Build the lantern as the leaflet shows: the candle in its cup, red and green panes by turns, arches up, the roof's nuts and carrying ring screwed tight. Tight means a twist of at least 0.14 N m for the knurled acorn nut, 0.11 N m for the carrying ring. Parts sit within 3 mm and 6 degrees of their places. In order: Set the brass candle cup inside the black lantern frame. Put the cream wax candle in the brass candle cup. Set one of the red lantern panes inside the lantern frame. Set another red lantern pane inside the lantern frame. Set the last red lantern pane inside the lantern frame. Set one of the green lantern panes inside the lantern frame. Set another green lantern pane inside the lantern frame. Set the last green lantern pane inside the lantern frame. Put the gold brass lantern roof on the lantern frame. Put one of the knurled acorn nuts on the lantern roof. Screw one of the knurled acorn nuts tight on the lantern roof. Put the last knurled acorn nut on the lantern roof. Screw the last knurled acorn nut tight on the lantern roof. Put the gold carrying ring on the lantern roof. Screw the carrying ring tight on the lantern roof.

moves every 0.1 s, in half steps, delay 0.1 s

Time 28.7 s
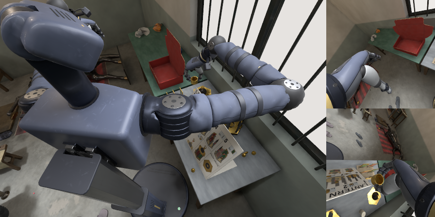C552 R519647408510599506407507536030t515522624i524568625m506567625r490542556l478542551e574599330 L399598443500600500482500402096t515512623i521394624m504394625r487393622l472396602e339606403

B515500487
B531499473
R505504506 L506504512 B544498461
B551498456
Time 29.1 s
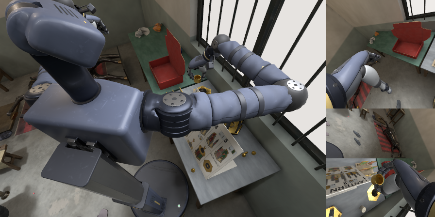C552 R526646410511599506409507541030t515522624i524568625m506567625r490542556l478542551e576599330 L407597451500600501476501403096t515512623i521394624m504394625r487393622l472396602e344606413

R508506510 B552498457
L503500499 B547498460
B536499469
B520500483
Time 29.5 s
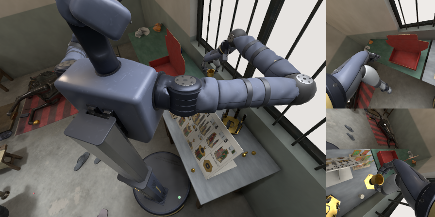C552 R545648421510599503415507552030t515522624i524568625m506567625r490542556l478542551e583599332 L433599477500600499464499407096t515512623i521394624m504394625r487393622l472396602e364606444

R491494491 L489494486 B506500491
B500500483
R495494493 L493496492 B499500466
L504500500 B500500449
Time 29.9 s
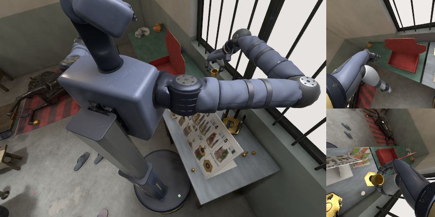C552 R548647418511599503418507556030t515522624i524568625m506567625r490542556l478542551e585599331 L438598479500600500460500408096t515512623i521394624m504394625r487393622l472396602e371606452

R511504500 B500500438
B500500433
R503500497 L503498497 B500500433
B500500438
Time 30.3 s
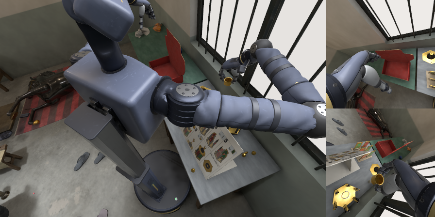C552 R563648397511599501429507570030t515522624i524568625m506567625r490542556l478542551e581599307 L466598478500600500444500417096t515512623i521394624m504394625r487393622l472396602e392606463

L492498498 B500500448
B500500463
B500500480
R499500506 L497502506
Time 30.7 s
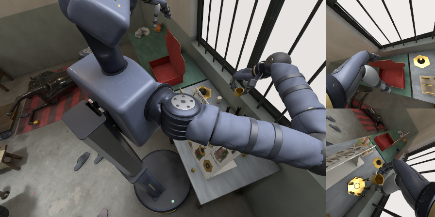C552 R569647380511599500439507579030t515522624i524568625m506567625r490542556l478542551e575599285 L484598473500600500434500425096t515512623i521394624m504394625r487393622l472396602e412606470

R495498506
hold
hold
hold
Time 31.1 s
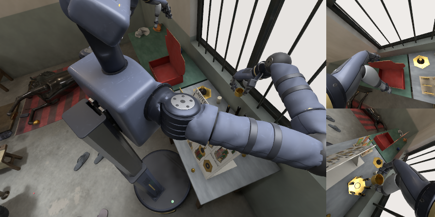C552 R569647380511599500440507580030t515522624i524568625m506567625r490542556l478542551e574599284 L485598473500600500433500426096t515512623i521394624m504394625r487393622l472396602e413606470

hold
hold
hold
hold
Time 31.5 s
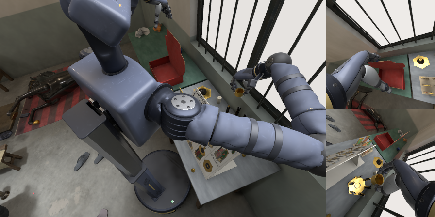C552 R569647380511599500440507580030t515522624i524568625m506567625r490542556l478542551e574599284 L485598473500600500433500426096t515512623i521394624m504394625r487393622l472396602e413606470

hold
E510501
E536503
E569505
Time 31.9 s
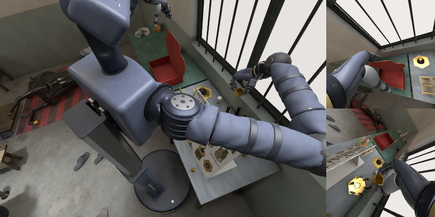C552 R569647380511599500440507580030t515522624i524568625m506567625r490542556l478542551e574599284 L485598473500600500433500426096t515512623i521394624m504394625r487393622l472396602e413606470

E598506
E611507
E604507
E577505
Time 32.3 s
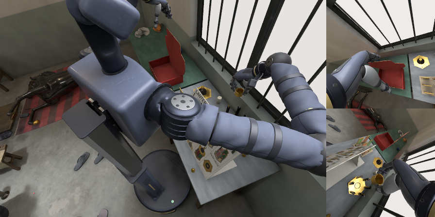C552 R569647380511599500440507580030t515522624i524568625m506567625r490542556l478542551e574599284 L485598473500600500433500426096t515512623i521394624m504394625r487393622l472396602e413606470

Rt502517496m501493498r500501500
hold
hold
hold
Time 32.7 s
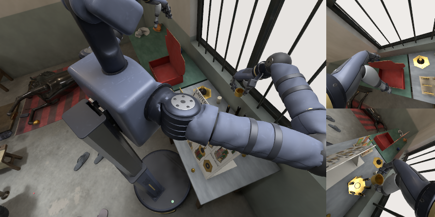C552 R569647380511599500440507580031t515522624i524568625m507567625r490543556l478542551e574599284 L485598473500600500433500426096t515512623i521394624m504394625r487393622l472396602e413606470

hold
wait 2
R504522501500498500500
R510546504
R516572506500496500500
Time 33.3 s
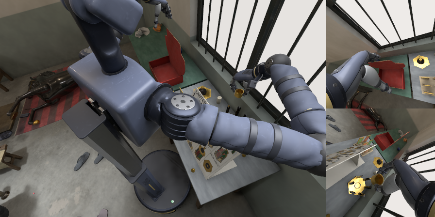C552 R570650380511599500439507579031t515522624i524568625m507567625r490543556l478542551e574600284 L485598473500600500433500426096t515512623i521394624m504394625r487393622l472396602e413606470

R520590510500492500500
R520600510500492500500
R520602510503492500500
R516600509501494499500e501532525
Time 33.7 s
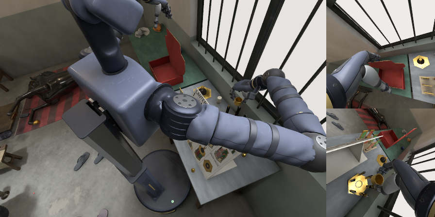C552 R574670382511599500435507576031t515522624i524568625m507567625r490543556l478542551e575606288 L485598473500600500433500426096t515512623i521394624m504394625r487393622l472396602e413606470

R512594505500496500500
R507572504
R504550501
R503524500
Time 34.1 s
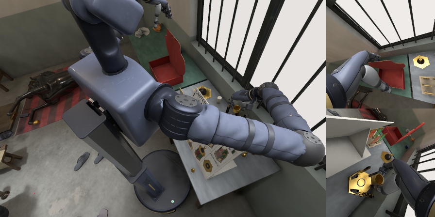C552 R576688384510599501433506574031t515522624i524568625m507568626r490543556l478542551e575613294 L485598473500600500433500426096t515512623i521394624m504394625r487393622l472396602e413606470

hold
R499498499501500499500
hold
hold
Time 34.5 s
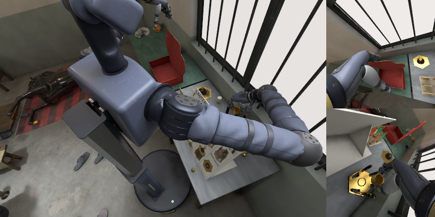C552 R576690383511599501433506574031t515522624i524568625m507568626r490543556l478542551e574615294 L485598473500600500433500426096t515512623i521394624m504394625r487393622l472396602e413606470

hold
R499516501
R499536501
R497556500
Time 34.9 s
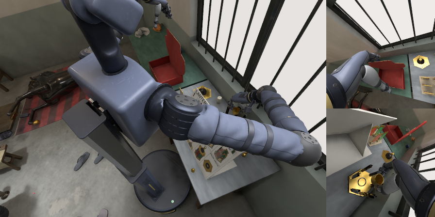C552 R576692384511599501434506574031t515522624i524568625m507568626r490543556l478542551e574615294 L485598473500600500433500426096t515512623i521394624m504394625r487393622l472396602e413606470

R499568499
R499576499
R499578499e491532524
R499576499
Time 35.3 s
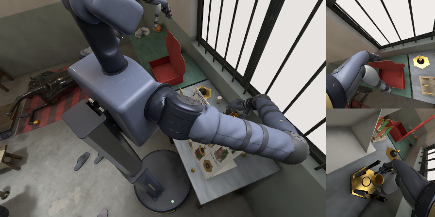C552 R576707384511599501433506574031t515522624i524568625m507568626r490543556l478542551e573622298 L485598473500600500433500426096t515512623i521394624m504394625r487393622l472396602e413606470

R499570499
R500556500
R501538501
R503520500
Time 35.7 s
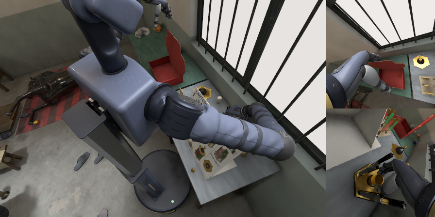C552 R576720383511599501433506574031t515522624i524568625m507568626r490543556l478542551e570629303 L485598473500600500433500426096t515512623i521394624m504394625r487393622l472396602e413606470

hold
hold
hold
Rt503517496m499492497
R500500500
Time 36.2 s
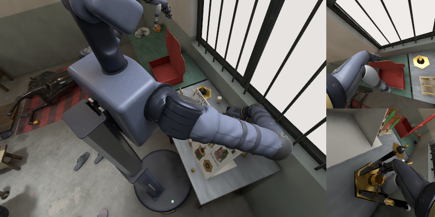C552 R576723383511599501433506574031t515522624i524568625m507568626r490543556l478542551e570631304 L485598473500600500433500426096t515512623i521394624m504394625r487393622l472396602e413606470

R500504500
R499510499500498500500
R499512499
R499512501
